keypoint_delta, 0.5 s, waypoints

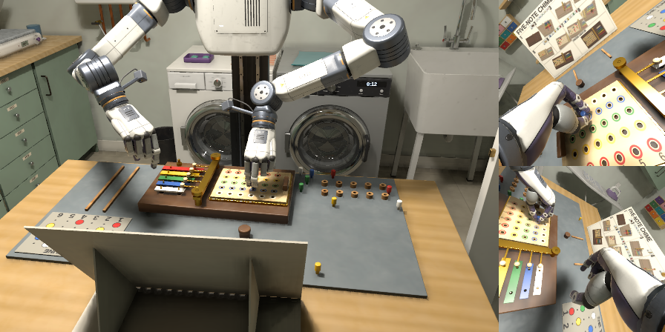R -259 468 895, 1 100 0, 78 0 -63, 30, tips 15 16 124, 15 77 125, 6 44 74, -10 40 66, -22 39 59. L -2 562 945, -5 100 -3, 14 4 99, 3, tips 15 -35 124, 24 -52 126, 6 -55 125, -10 -43 56, -22 -42 51. Base. Camera 1490, -1 48 88, 100 2 0

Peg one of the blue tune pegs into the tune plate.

R500500500503500497496500502t500500500i500500500m500500499r500500499l500500500 L500505501498499495500499504t502490497i498508497m501503499r500501500l501501500 B500500500
